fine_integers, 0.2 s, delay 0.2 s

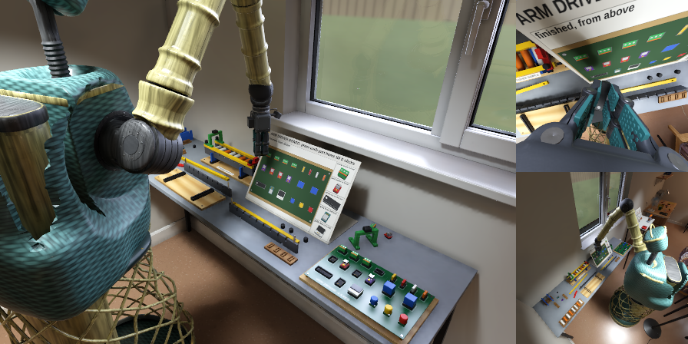R 582 -291 966, -1 0 -100, -79 -61 0, 14. Base. Camera -530 -789 1515, 80 37 -47, 41 -91 -1
58222,-29097,96599,-28199,13818,119,1413,0,0,0

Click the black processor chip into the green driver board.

58151,-29084,96670,-28214,13822,103,0,4,0,-2450
